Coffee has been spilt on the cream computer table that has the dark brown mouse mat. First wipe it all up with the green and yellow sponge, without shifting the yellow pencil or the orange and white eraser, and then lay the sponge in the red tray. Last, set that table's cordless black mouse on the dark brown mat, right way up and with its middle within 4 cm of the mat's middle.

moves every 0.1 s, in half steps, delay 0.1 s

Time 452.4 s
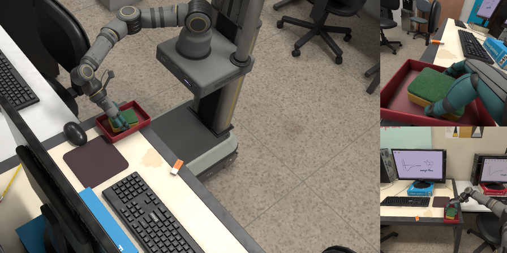C550 R476796492547587517542495409069t513499605i518581605m504580605e473752578

R500496500i500498500m500499500
R500476500i500499500m500499500
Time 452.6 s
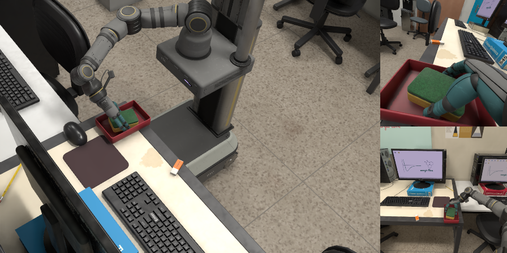C550 R476796492547587517542495409072t513497605i518581605m504581605e473752578

R500454500e497486500
R500438500e497478503
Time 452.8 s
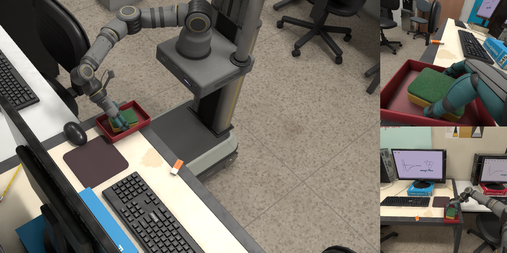C550 R476796492547587517542495409069t513498605i518580605m504581605e473751578

R500434500e497478500
R500450500
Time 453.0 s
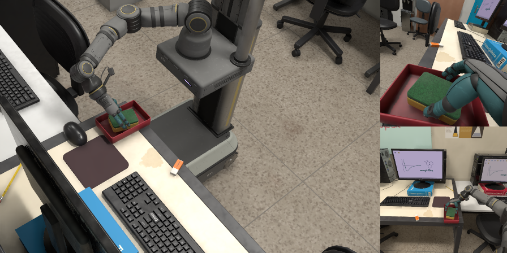C550 R476791492547587517542495409069t513498605i518580605m504580605e473750578

hold
hold
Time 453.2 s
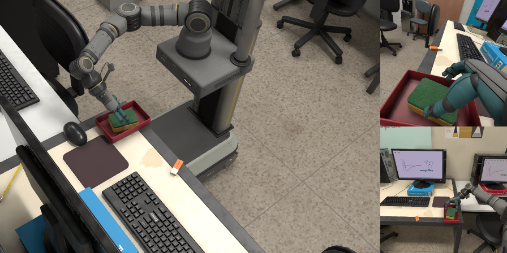C550 R476788492547587517542495409069t513498605i518580605m504580605e473748578

hold
hold
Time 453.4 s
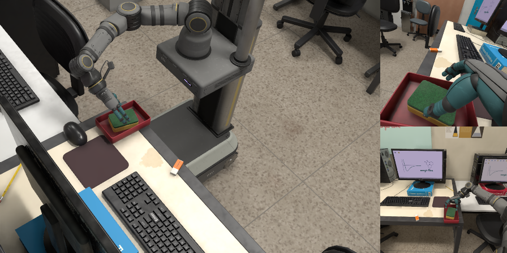C550 R476785492547587516542495409069t513498605i518580605m504580605e473748578

hold
R487476496501504501500t500494500i500506500m500506500
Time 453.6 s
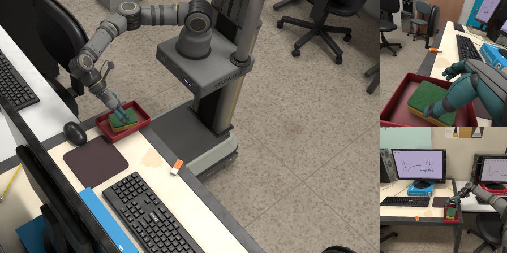C550 R476785492547587517542495409069t513498605i518580605m504580605e473747578

R474456490502510504500t500491499i500509499m500509500
R455452483503530511500
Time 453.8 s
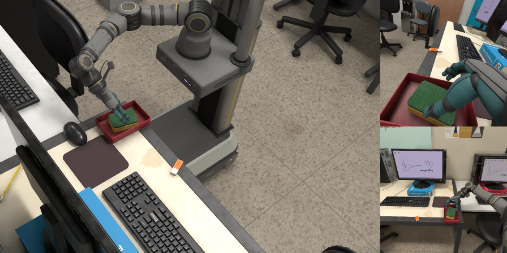C550 R475785492547587517541495409072t513497605i518582605m504581606e473747578

R442464477506550520500
R432482476510566525500
